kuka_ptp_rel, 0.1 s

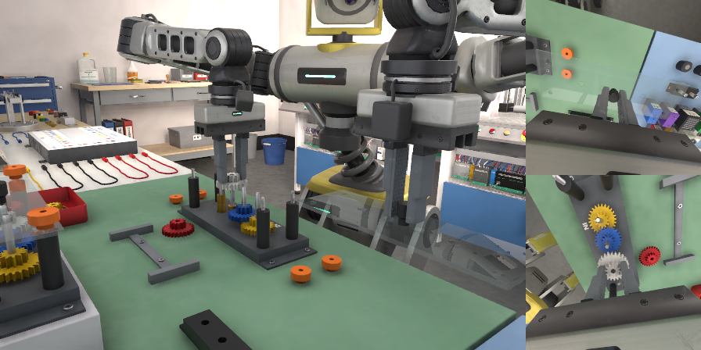R joints 105 19 -95 111 -77 85 14, 344 -13 98, 0 0 -100, 97 -23 0, 26. L joints 123 67 -114 106 104 -93 26, 407 331 136, 0 0 -100, 19 98 0, 17. Torso joints 305. Base. Camera 817 516 285, -70 -67 -26, -69 72 0

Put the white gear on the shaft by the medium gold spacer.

R: PTP_REL {A1 -0.93, A2 -0.09, A3 -0.81, A4 0.23, A5 -1.23, A6 -0.79, A7 0.25}
R: GRIP(0.0)
L: GRIP(0.1)
